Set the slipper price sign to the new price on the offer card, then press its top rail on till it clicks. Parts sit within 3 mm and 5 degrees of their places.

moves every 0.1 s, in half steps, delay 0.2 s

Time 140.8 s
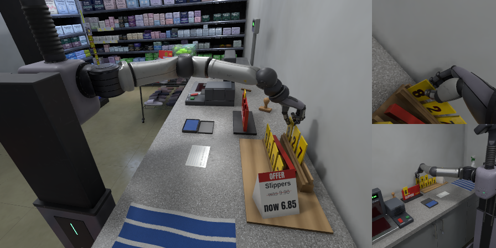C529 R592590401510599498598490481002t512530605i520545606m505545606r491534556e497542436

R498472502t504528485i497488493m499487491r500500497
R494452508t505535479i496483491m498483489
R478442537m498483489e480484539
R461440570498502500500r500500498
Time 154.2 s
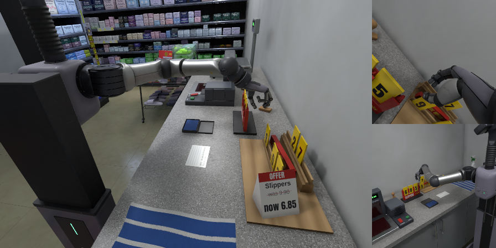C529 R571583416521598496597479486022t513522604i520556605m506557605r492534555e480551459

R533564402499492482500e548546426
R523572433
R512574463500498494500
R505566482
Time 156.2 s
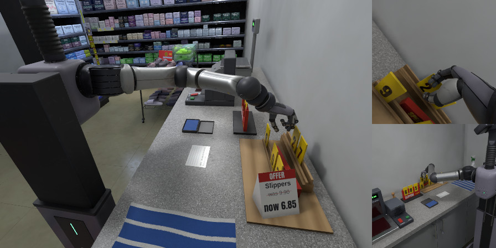C529 R578588389514599499599486493022t513522604i520556605m506557605r492534555e495553439

R487542475
R489562481500500510500
R493572488
R496568494
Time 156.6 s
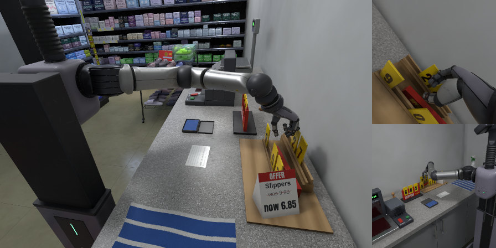C529 R576593384500600500600500492022t513522604i520556605m506557605r492534555e498552433

R498548498
hold
hold
hold
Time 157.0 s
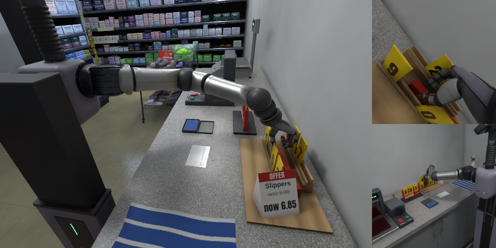C529 R576602383500600500600500492022t513522604i520556605m506557605r492534555e498554432

R496498502
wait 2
R498510504
R500522506500500498500e498516498
R500532506
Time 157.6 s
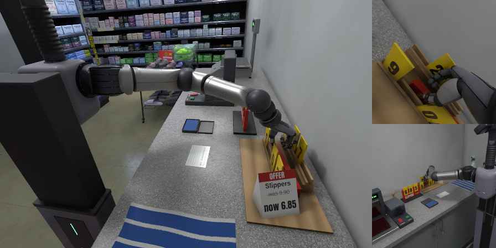C529 R576603383500600500600500492022t513522604i520556605m506557605r492534555e498554433

R500534504
R498526504
hold
hold
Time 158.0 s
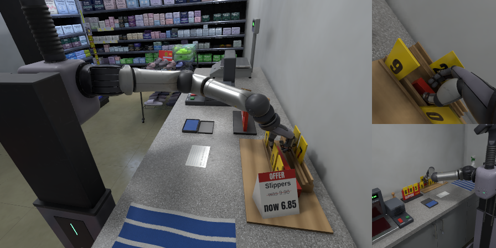C529 R577608384500600500600500492022t513522604i520556605m506557605r492534555e498556432

hold
hold
Rt500505500i500495500m500495500
hold
Ri500495500m500494500
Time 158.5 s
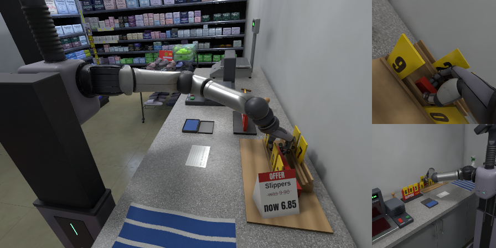C529 R576609384500600500600500492020t513523604i520555605m506555605r492534555e497557433

Rt500499500i500498500m500494500
R498488500494500500500t500505499i500497499m499497499
R498470502482500503500t501512496i499495498m499496497r500500498
R498448504472500503500t502518494i499493497m499495496
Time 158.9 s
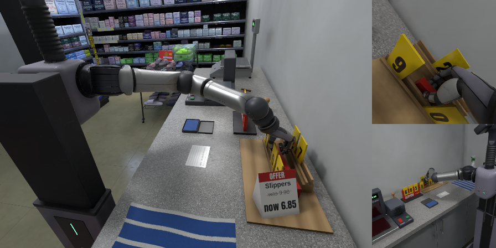C529 R576609384500600500600500492014t512524605i520551605m506551606r492534555e497557433

R498430506468500504500r500500497
R496414506472500501500m500493497
R496400504482500501500i499492498m500492497r500500498e495488516
R497394518490500500500r500500498
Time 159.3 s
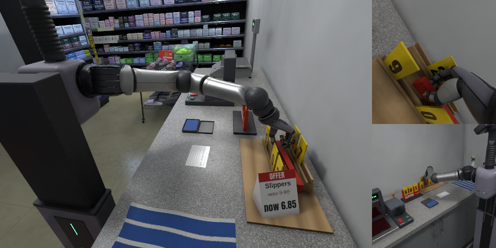C529 R576600384499599485600500492012t513527604i520551605m505552605r492534552e496556437

R494396540
R492412575498502500500r500500498
R489434607498504500500e469492558
R488452629496506500500r500501498e459502566
